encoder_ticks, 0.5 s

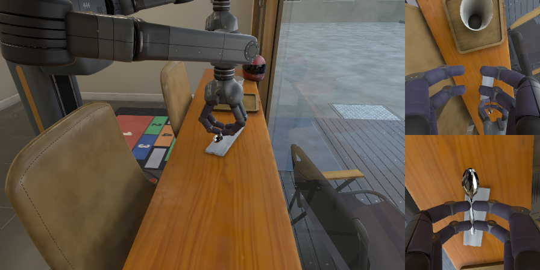R joints 88 55 -98 96 -93 80 55, 587 -204 57, 0 -1 -100, -97 24 0, 1, tips 22 -11 155, 22 9 155, -22 11 156, -22 -11 156. L joints 102 39 -95 96 -81 91 38, 564 57 217, 1 0 -100, 95 -32 1, 26, tips 22 22 156, 22 -23 156, -22 -23 156, -22 22 156. Torso joints 537. Camera 607 -899 436, -11 87 -49, 99 11 -2
3049,2676,928,3143,994,2961,2676,1,22,-11,155,22,9,155,-22,11,156,-22,-11,156,3203,2490,969,3136,1123,3088,2481,26,22,22,156,22,-23,156,-22,-23,156,-22,22,156,537

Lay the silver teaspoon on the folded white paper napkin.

3024,2562,938,3091,981,2952,2788,0,22,-9,153,22,4,152,-22,3,150,-22,-3,151,3203,2490,970,3136,1124,3088,2481,26,22,22,157,22,-23,156,-22,-22,156,-22,22,156,537
